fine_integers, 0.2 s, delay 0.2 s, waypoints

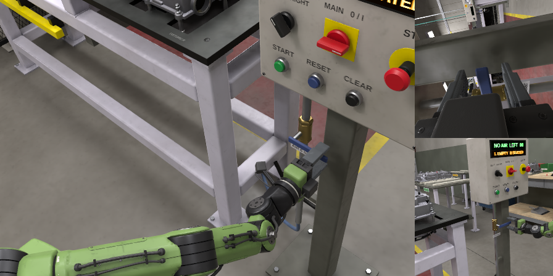R 727 -157 759, 100 0 0, 0 0 -100, 55. Camera 103 -511 1605, 42 54 -73, 70 -71 -11
72730,-15654,75919,-12126,12111,-12070,5501

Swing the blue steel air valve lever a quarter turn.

72711,-15659,75927,-12146,12094,-12068,5530
